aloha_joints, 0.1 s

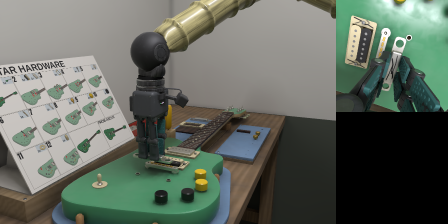R joints 122 30 49 102 -65 -64 63, 746 -107 104, 0 0 -100, 11 99 0, 17. Torso joints 634. Base. Camera 469 568 379, 32 -92 -24, -94 -33 0
[2.125, 0.519, 0.862, 1.784, -1.143, -1.109, 1.097, 0.16, 0.634, 0.000, 0.000, 0.000]

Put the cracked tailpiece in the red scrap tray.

[2.150, 0.587, 0.853, 1.745, -1.130, -1.163, 0.998, 0.09, 0.634, 0.000, 0.000, 0.000]
